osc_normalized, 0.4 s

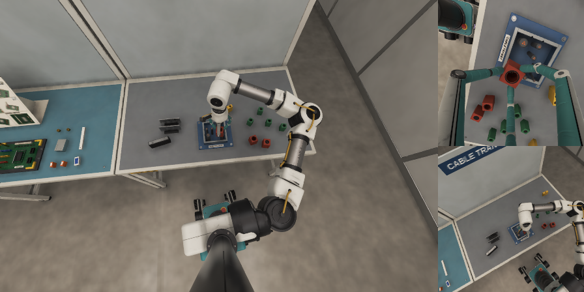R 485 -114 149, 0 -1 -100, 95 -30 0, 39, tips 0 -22 199, 24 13 200, -24 13 199. Base. Camera 95 -21 944, 35 -8 -93, -23 -97 0

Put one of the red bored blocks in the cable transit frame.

[0.059, 0.270, -0.047, 0.003, 0.004, 0.173, 0.73, 0.000, 0.000, 0.000, 0.000, 0.000, 0.000, 0.000, 0.000, 0.000, 0.000, 0.000, 0.000]
